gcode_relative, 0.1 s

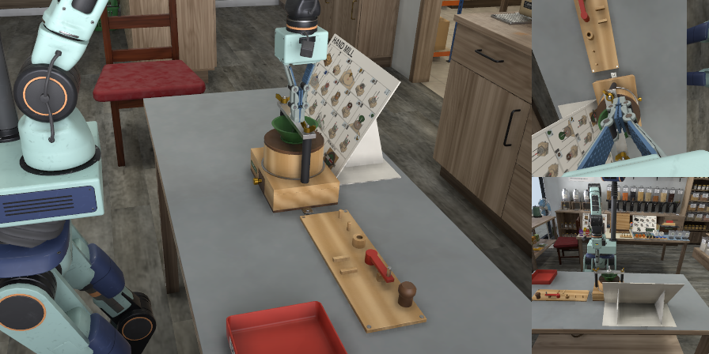R 524 40 1033, 0 0 -100, -100 -9 0, 0. Base. Camera 141 -1052 1521, 24 84 -49, 96 -27 2

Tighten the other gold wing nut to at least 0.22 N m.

G91 G1 X4.2 Y-2.2 Z5.5 A-0.2 B0.1 C2.8 S34.0
